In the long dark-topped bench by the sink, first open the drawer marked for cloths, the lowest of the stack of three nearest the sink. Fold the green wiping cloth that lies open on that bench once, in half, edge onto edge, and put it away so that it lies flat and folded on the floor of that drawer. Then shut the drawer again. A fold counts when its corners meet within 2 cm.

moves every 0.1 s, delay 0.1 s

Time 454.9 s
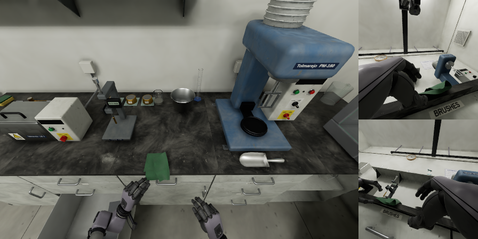C545 R518676290444522580500404526055t515512624i524581625m505582625r489540566l473538559e561656176 L462672313565496576500600505046t515484624i523423625m505423625r489460566l473462560e424656212 E500546

L503499514
L502499511
L501499506
hold
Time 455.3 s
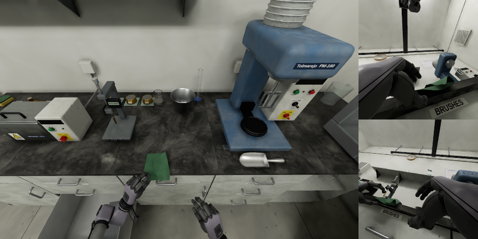C545 R518676290444522580500404526055t515512624i524581625m505582625r489540566l473538559e561656176 L463671319565496576500600505046t515484624i523423625m505423625r489460566l473462560e425656219 E500546

L500500500
hold
Lt500498500i500501500m500501500
Lt500495500i500505500m500504500
Lt500495500
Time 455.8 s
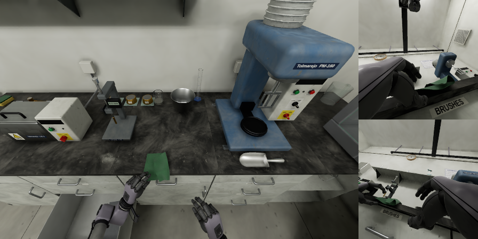C545 R518676290444522580500404526055t515512624i524581625m505582625r489540566l473538559e561656176 L463671319565497576500600505045t515483624i523423625m505423625r489460566l473462560e425656219 E500546

Lt500495500i500505500m500504500
Lt500496500i500505500m500504500
Lt500496500i500505500m500504500
Lt500496500i500505500m500504500
